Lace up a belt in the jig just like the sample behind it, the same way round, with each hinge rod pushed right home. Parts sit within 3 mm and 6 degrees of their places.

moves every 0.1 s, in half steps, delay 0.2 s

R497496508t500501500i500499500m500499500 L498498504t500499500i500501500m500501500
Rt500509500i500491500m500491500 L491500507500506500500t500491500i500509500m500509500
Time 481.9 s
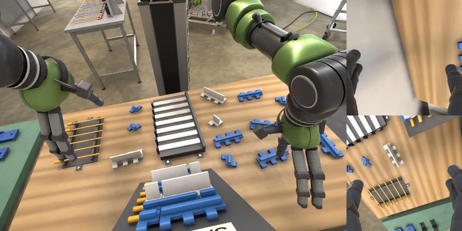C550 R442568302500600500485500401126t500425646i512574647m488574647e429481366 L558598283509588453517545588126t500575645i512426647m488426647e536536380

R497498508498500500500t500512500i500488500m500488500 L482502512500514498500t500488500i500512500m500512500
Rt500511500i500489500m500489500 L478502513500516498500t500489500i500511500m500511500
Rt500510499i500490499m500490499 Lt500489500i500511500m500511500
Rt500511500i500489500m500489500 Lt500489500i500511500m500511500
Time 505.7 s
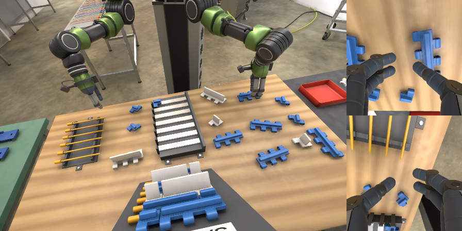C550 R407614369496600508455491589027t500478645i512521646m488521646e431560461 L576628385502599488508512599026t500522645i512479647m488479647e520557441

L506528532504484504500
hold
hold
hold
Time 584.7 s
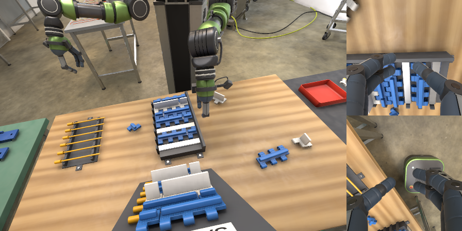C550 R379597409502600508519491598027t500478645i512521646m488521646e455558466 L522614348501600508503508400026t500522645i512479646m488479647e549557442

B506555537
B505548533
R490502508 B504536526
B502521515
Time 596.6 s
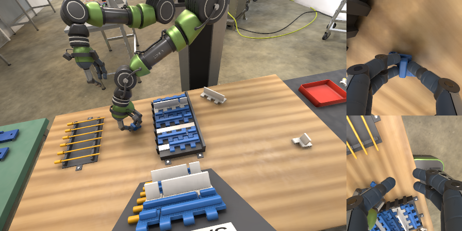C550 R413597384500600509506491599027t500478645i512521646m488521646e479558450 L441637353506600506431508428010t500513646i512486646m488486647e520541394

L528448480500472500500t500485492i500513494m500515494
L545442468500462500500t500480489i500517492m500518492
L562444453500454500500t500481490i500516493
L573452446500450500500
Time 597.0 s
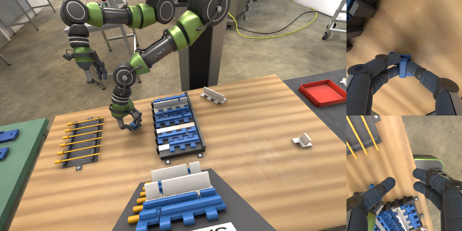C550 R412597384500600509506491599027t500478645i512521646m488521646e479558450 L443632351506600506437508423007t500511645i512486646m488486647e526545395

L578462441500448500500t500482491m500518492
L580468439500448500500
L582470437500448498500
L580470439500448498500
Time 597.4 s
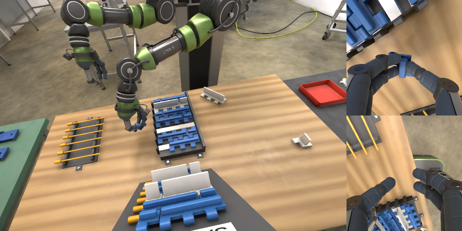C550 R413597384500600509506491599027t500478645i512521646m488521646e479558450 L454625343503600508460508409007t500510644i512487646m488486647e534549395

L582472439500448498500
L582476439500448500500
L580490439500450500500
L573508444500452500500
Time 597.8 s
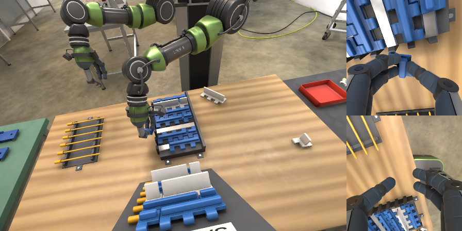C550 R413597384500600509506491599027t500478645i512521646m488521646e479558450 L465621334501600509485509402006t500510644i512487646m488486647e538550394

L554528461500464500500
L532542479498474498500
L515538493
hold
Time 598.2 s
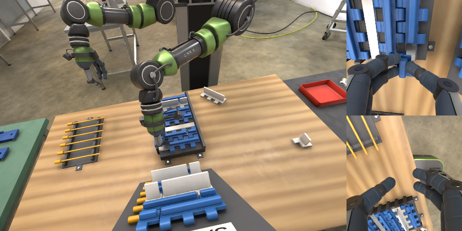C550 R413597384500600509506491599027t500478645i512521646m488521646e479558450 L477622324498600509513509401006t500510644i512487646m488486647e541551391

hold
hold
hold
L502500502496498502500
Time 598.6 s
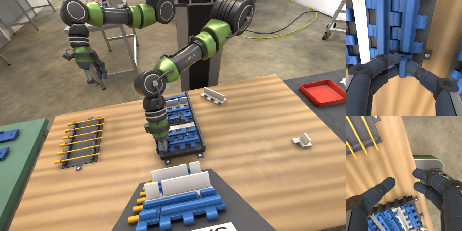C550 R413597384500600509506491599027t500478645i512521646m488521646e479558450 L478626324499600508517508402007t500510644i512487646m488486647e540550390

L502504502494498501500
L502512502494498501500
L502516502
L502516502
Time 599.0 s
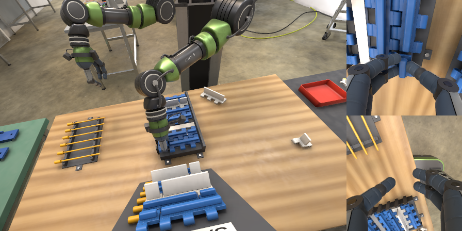C550 R413597384500600509506491599027t500478645i512521646m488521646e479558450 L478627324498600506518506402007t500510644i512487646m488486647e541551391

L502512500
hold
hold
hold
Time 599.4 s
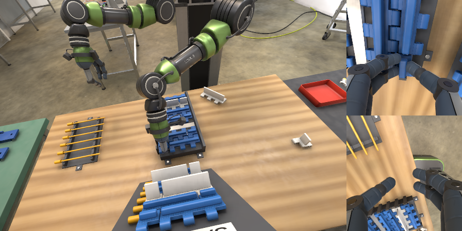C550 R413597384500600509506491599027t500478645i512521646m488521646e479558450 L478629323498600505518506402007t500510644i512487646m488486647e540551391

Lt500483492i500516493m500519492
hold
L502500502
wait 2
L502492502
L502486502
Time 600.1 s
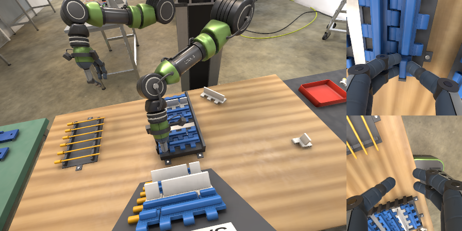C550 R413597384500600509506491599027t500478645i512521646m488521646e479558450 L478630323498600505518506402007t500511645i512487646m488487647e540550391

L502480502
L502478502
L502482502
hold
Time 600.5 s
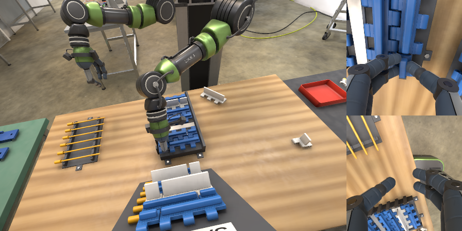C550 R413597384500600509506491599027t500478645i512521646m488521646e479558450 L478627324498600505518506402007t500510645i512487646m488487647e541551391

hold
hold
hold
L502500500505504509500
L504502498511508515500
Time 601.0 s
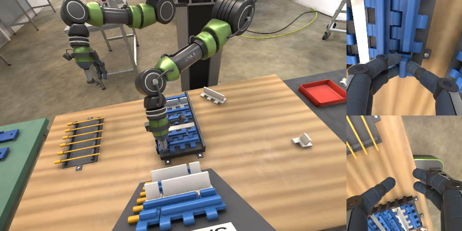C550 R413597384500600509506491599027t500478645i512521646m488521646e479558450 L478626324498600505518506402007t500510645i512487646m488487647e541551392

L504504498511508515500
L502508498507506511500
L502514500
L502518502
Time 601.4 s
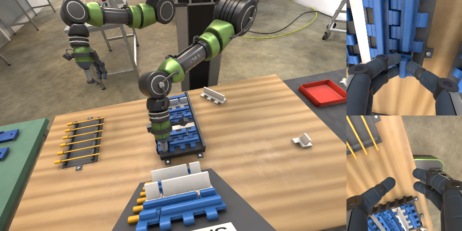C550 R413597384500600509506491599027t500478645i512521646m488521646e479558450 L478627323492599510514511402007t500510645i512487646m488487647e543552391

L502516502
L502512500
hold
L502506502
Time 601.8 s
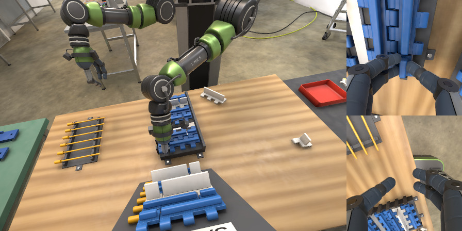C550 R413597384500600509506491599027t500478645i512521646m488521646e479558450 L478629323491599511513512402006t500510644i512487646m488487647e543551391

hold
hold
Lt500487495i500512495m500515494
Lt500496498i500504498m500505498
Lt500501500i500499500m500499500
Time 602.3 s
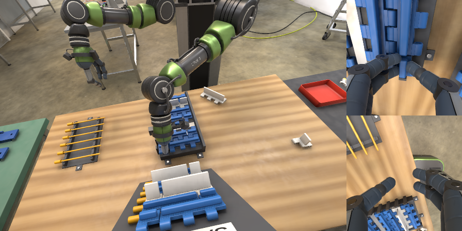C550 R413597384500600509506491599027t500478645i512521646m488521646e479558450 L478630323491599511513512402006t500510644i512487646m488487647e543551390

Lt500502500i500498500m500497500
L502498504t500503500i500497500m500496500
L504492504t500504500i500496500m500496500
L516476503500494500500t500510501i500492501m500495500
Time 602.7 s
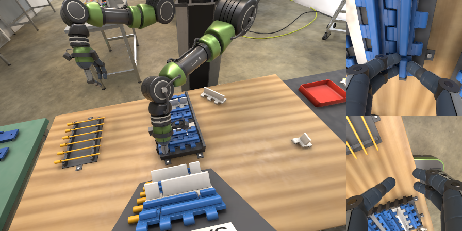C550 R413597384500600509506491599027t500478645i512521646m488521646e479558450 L478630323491599511513512402010t500512644i512485646m488485647e543551390

L532462503500488500500t500509501i500496501
L570464502500476500500t500506501
L608476504500464498500
L638488504500454498500
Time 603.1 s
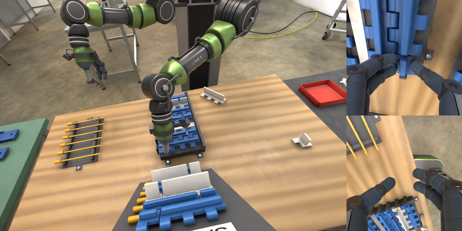C550 R413597384500600509506491599027t500478645i512521646m488521646e479558450 L480626323491599511517512402024t500521645i512479647m488480647e546553393

L650494505500450498500
L652498506500448496500
L652500504500446496500
L652500504500446496500
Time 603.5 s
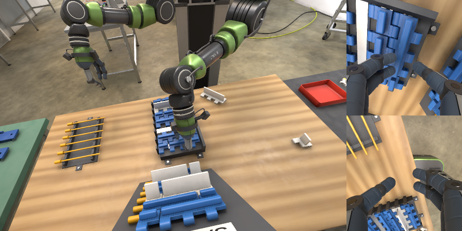C550 R413597384500600509506491599027t500478645i512521646m488521646e479558450 L501624324489599508540512409026t500522646i512479647m488479647e558558401

L652500504500446496500
L654500506500448496500
L654498506500448496500
L654498506500448496500
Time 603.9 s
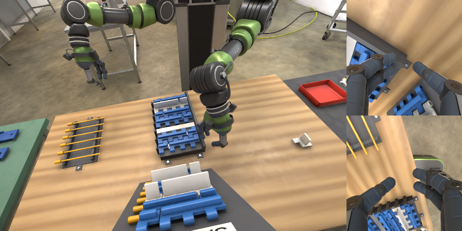C550 R413597384500600509506491599027t500478645i512521646m488521646e479558450 L525624324488599505565512425026t500522646i512479647m488479647e567559408

L652500506500448496500
L652500506502448496500
L652500504502448496500
L652500504502448496500
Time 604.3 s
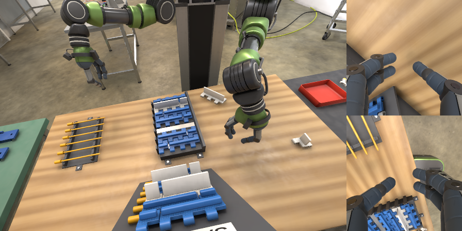C550 R413597384500600509506491599027t500478645i512521646m488521646e479558450 L550624324488599502584511446026t500522646i512479647m488479647e571560414

L652500504502448496500
L652498506502448496500
L652498504502448496500
L650500503502448496500
